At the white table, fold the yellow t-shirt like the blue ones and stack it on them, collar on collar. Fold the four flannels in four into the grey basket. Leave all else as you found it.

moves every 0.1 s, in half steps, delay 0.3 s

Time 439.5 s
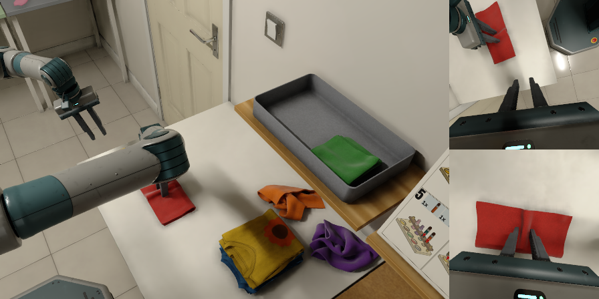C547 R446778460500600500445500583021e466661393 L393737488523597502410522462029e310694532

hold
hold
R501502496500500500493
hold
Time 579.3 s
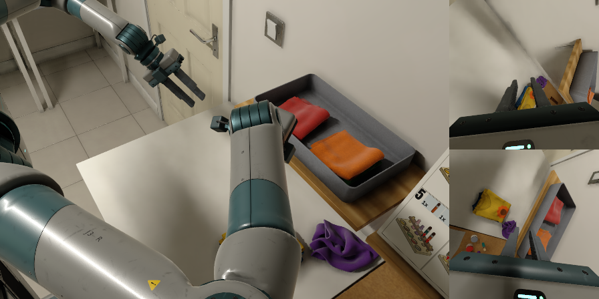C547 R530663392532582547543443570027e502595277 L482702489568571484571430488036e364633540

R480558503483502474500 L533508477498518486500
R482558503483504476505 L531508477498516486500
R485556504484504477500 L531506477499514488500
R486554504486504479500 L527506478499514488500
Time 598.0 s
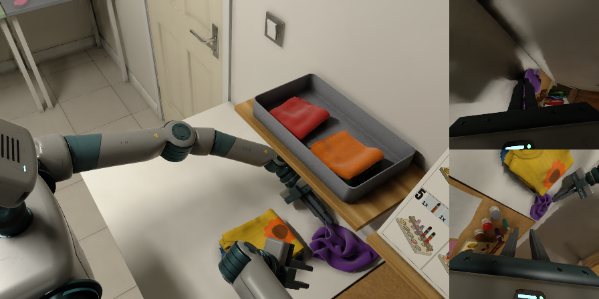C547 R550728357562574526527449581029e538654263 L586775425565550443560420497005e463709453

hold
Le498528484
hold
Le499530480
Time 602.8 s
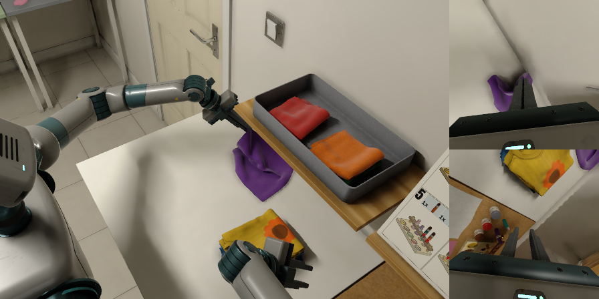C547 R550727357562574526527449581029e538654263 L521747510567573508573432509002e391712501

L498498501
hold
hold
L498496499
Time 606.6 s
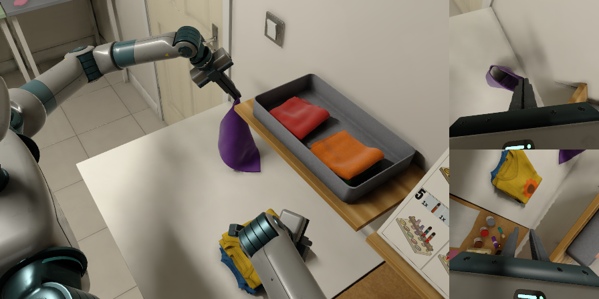C547 R545706363539583539541446574029e535633254 L510707504554584512581445521002e393675503

R478516518518498530500 L459458470496488518500
R477516521519498532500 L458460468494488518500
R477516521519498532500 L458460466494490518500
R477516521520498534500 L457460464493490519500
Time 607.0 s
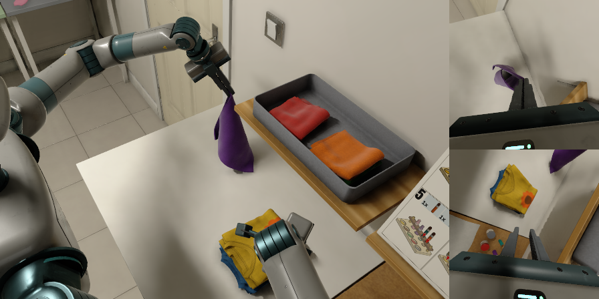C547 R542709366523584549550447568029e534636250 L503699499544589514584454528002e395670504

R477516521520498534500 L456460460494490518500
R477516521520498534500 L457460456492490517500e517458502
R475516521520498534500 L457458449492490517500e511440503
R475514523520498534500 L458458445492492517500e506422507
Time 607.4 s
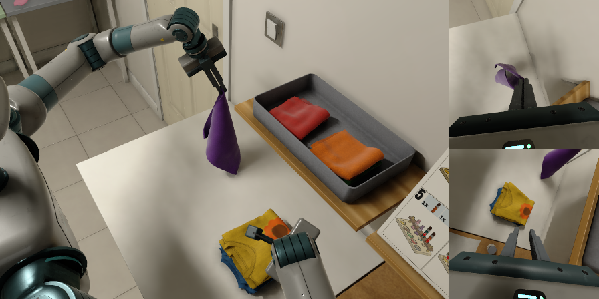C547 R539712370508582557558450564029e533640248 L497694494535593513586462533002e398665504

R477514523520498534500e503532503 L461458438492492517500e507412504
R477514521520498536500e503540503 L462462436492492517500e508414500
R477510523522498536500e505540503 L465462433492490515500e515420494
R477512521521498534500 L469466432492490515500e517432493
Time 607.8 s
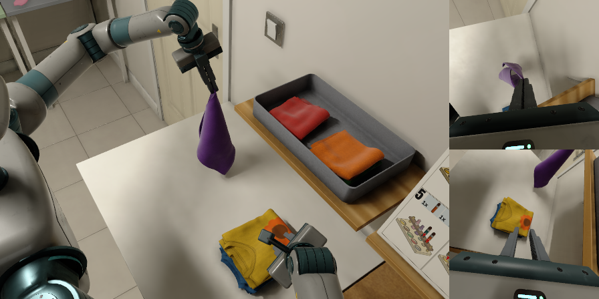C547 R535716374490574566568457559029e533645247 L489687485525596511588473540002e399654505

R477512521521498534500 L474470433492492515500e524438489
R479512520520498534500 L478472435492492515500e529438486
R479512520520498534500 L486478440492492515500e531438483
R480510520519498532500 L491482442492492515500e532438481
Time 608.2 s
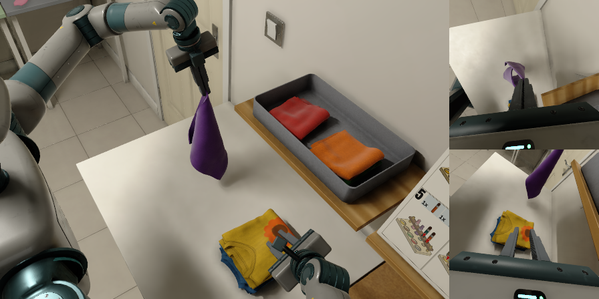C547 R532718377477564573575463556029e533651247 L485682475517598509587480545002e401641504

R480508520519498532500 L498486445493494512500e530446482
R482508519518498530500 L500488446494496508500e531462483
R482508517518498530500 L504490447495496505500e535472482
R482508517518500528500 L507490448497496505500e538468479
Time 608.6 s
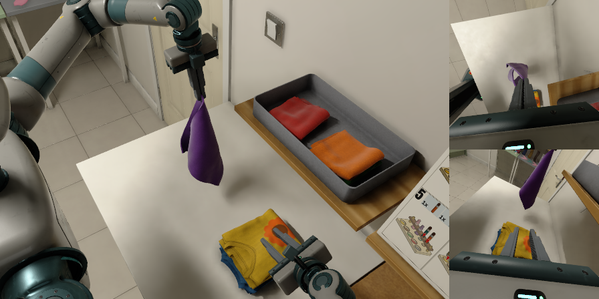C547 R528720381463548580581474553029e533661248 L483678464508600505586491550002e405631501

R481508515516500529500 L511492447497496505500e536464478
R483506515516500527500 L511492447e537468478
R485506514515498525500 L513492449497498503500e538478479
R485504514515498525500 L514492451497498503500
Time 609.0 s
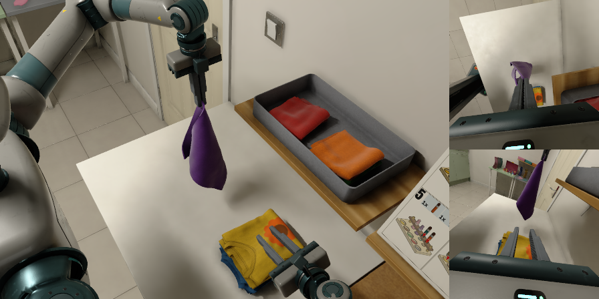C547 R526722384457535583584481552029e532671250 L484677457505600503585494552002e411625498

R487506514514498523500 L517494454497496503500
R487506512512500522500 L517496456497496503500
R487504512512500520500 L517496456497498503500
R490504509511500518500 L516496458497498503500
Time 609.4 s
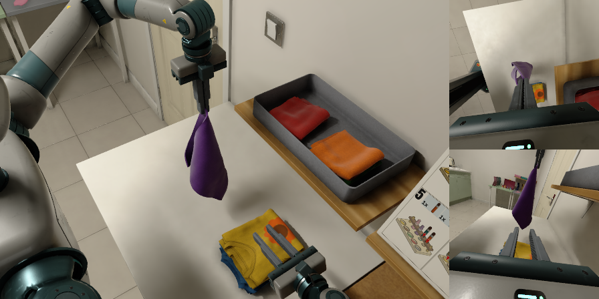C547 R524723386451521585585490551029e531680253 L487676448503600502585496553002e417621495

R488504509511498518500 L515498463
R492504508509500516500 L514498469499498502500
L509498479
R495500503503500505500
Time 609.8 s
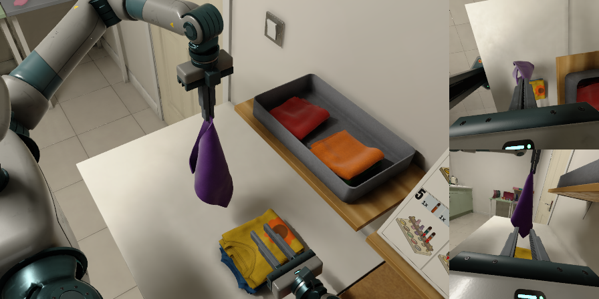C547 R522724388449508586586497551029e530686255 L490676440501600501584499554002e423620491

hold
hold
hold
hold
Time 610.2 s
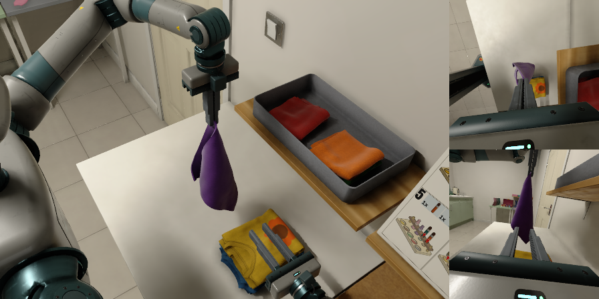C547 R522725388449504586586500551029e530689257 L492676438500600500584500555002e426620490

R498498501
L498500501
hold
L499500502
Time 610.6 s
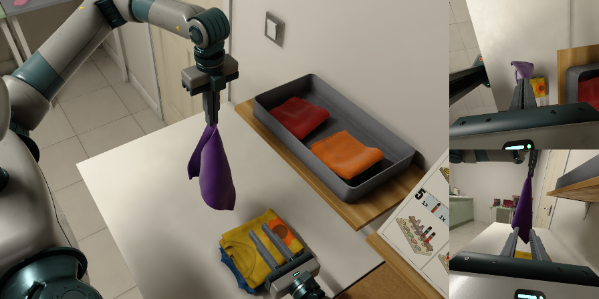C547 R522725389449503586586500552029e530689257 L492676438500600500584500555002e426620490

hold
L498500501
hold
hold
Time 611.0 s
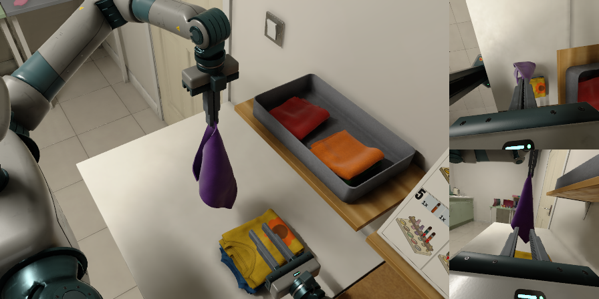C547 R522725389449503586586500552029e530689257 L492676438500600500584500554002e426620490

B499501500
B496508500
B490518500
B484530500
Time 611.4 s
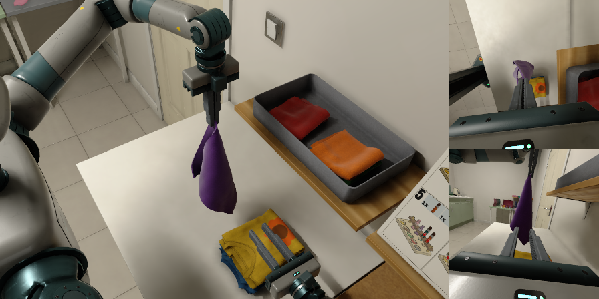C547 R522725389449503586586500552029e529689257 L492676438500600500584500555002e426620490

B478540500
B474549500
B471555500
B469558501
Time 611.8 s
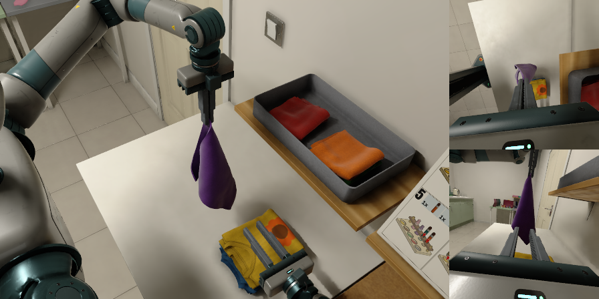C547 R514725393448503586586500552029e519689263 L484676442500600501584500555002e414620496

B468560501
B468559500
B470556500
B472551500
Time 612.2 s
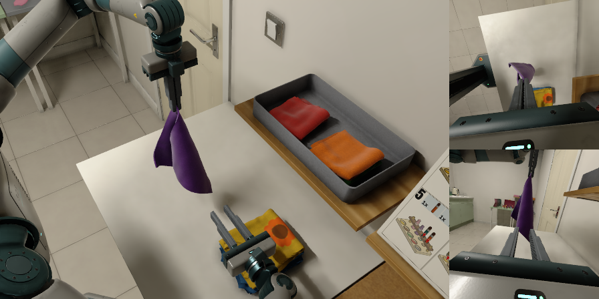C547 R487725408448503586586500552029e496689276 L458676457500600500584500555002e391620509

B476544501
B481535500
B487524500
B494512500
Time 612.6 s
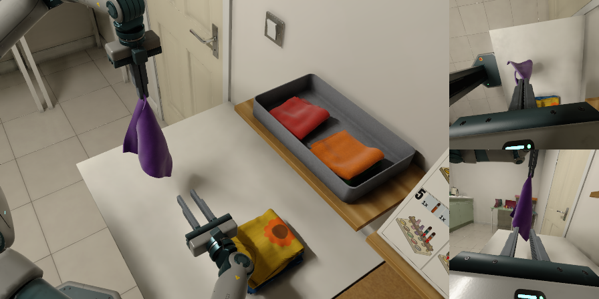C547 R466724420448504586586499552029e474689287 L436676469500600500584500555002e370620520

hold
hold
hold
hold
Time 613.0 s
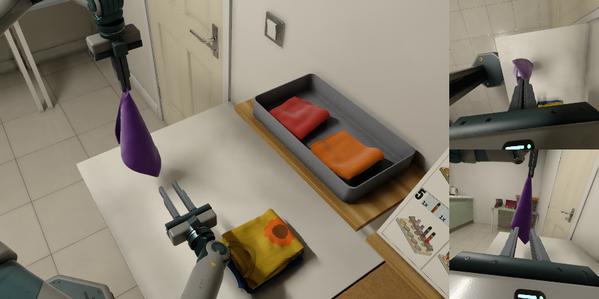C547 R459724424448504586586499552029e468690291 L429676473501600500584500555002e364620524

hold
hold
hold
hold
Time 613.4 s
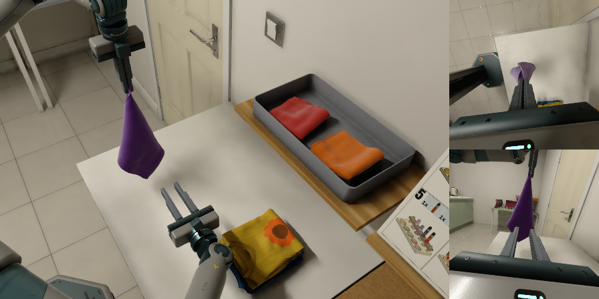C547 R460724423448503586586500552029e468689291 L430676472500600500584500555002e364620524

hold
hold
hold
hold
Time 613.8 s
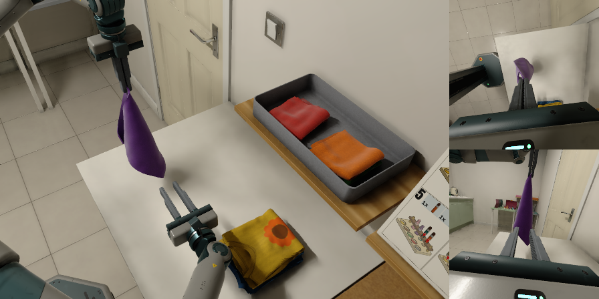C547 R460725423448503586586500552029e468689291 L430676472500600500584500555002e364620524

hold
hold
hold
hold
